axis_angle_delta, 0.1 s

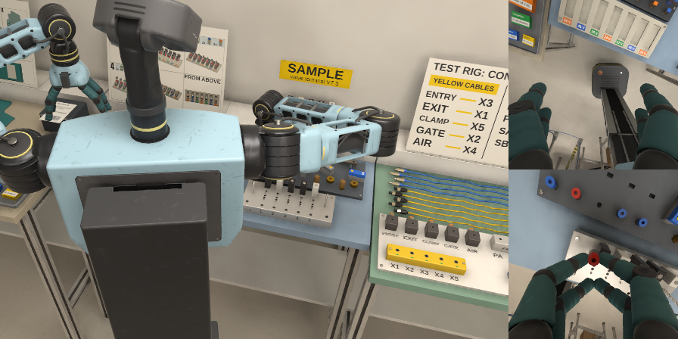R 395 -269 98, 1 0 -100, 3 -100 0, 9, tips 19 -12 131, 19 13 131, -19 8 129, -19 -6 129. L 362 204 341, 0 0 -100, 0 -100 0, 112, tips 19 66 131, 19 -66 131, -19 -66 131, -19 66 131. Base. Camera -620 -89 992, 75 -11 -66, -11 -99 4

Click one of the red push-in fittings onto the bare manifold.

right position: -6.7 0.5 -0.4; rotation: 0.02 0.08 1.00 6.3; gripper: 0.0; thumb: 0.0 0.5 -0.2; index: 0.0 -0.8 -0.3; middle: 0.0 -0.2 -0.1; ring: 0.0 0.1 -0.1
left position: 0.0 0.0 0.0; rotation: 0.33 -0.93 -0.18 0.1
